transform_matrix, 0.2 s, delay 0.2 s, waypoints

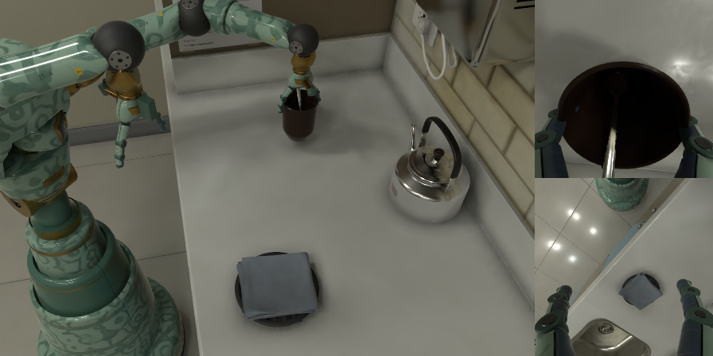R 413 -6 321, 0 0 -100, 0 100 0, 83, tips 0 -50 96, 0 49 97. L 450 429 118, 0 0 -100, -64 -76 0, 76, tips 0 45 97, 0 -42 96. Camera 899 -394 868, -37 57 -73, 84 54 0
right matrix: -1.000 -0.001 -0.002 0.413 -0.001 1.000 -0.002 -0.006 0.002 -0.002 -1.000 0.321; gripper: 0.083; thumb: 0.000 -0.050 0.096; index: 0.000 0.049 0.097
left matrix: 0.764 -0.645 -0.001 0.450 -0.645 -0.764 0.003 0.429 -0.003 -0.002 -1.000 0.118; gripper: 0.076; thumb: 0.000 0.045 0.097; index: 0.000 -0.042 0.096

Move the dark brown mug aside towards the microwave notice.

right matrix: -1.000 -0.001 -0.001 0.412 -0.001 1.000 -0.002 -0.006 0.001 -0.002 -1.000 0.321
left matrix: 0.768 -0.640 0.001 0.410 -0.640 -0.768 0.003 0.500 -0.001 -0.003 -1.000 0.112; gripper: 0.061; thumb: 0.000 0.020 0.100; index: 0.000 0.007 0.088
